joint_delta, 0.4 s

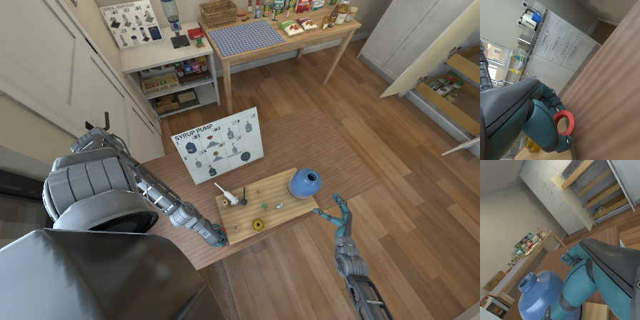R joints 51 40 -95 80 -115 -21 -102, 570 -52 983, 6 96 -27, 100 -6 0, 96, tips 15 -12 123, 21 106 124, 4 106 125, -13 107 122. L joints -24 62 -59 124 -28 -12 -1, 136 120 858, 47 -11 -87, 9 99 -8, 43, tips 15 -17 124, 24 -75 125, 6 -75 125, -10 -40 61. Torso joints 605. Base. Camera 196 51 1669, 25 36 -90, 82 -58 0

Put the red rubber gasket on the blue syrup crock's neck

R500500500500500500499500t500500500 L494503504506497498501485t500494499i500503500m500503499r500499498 B500500500
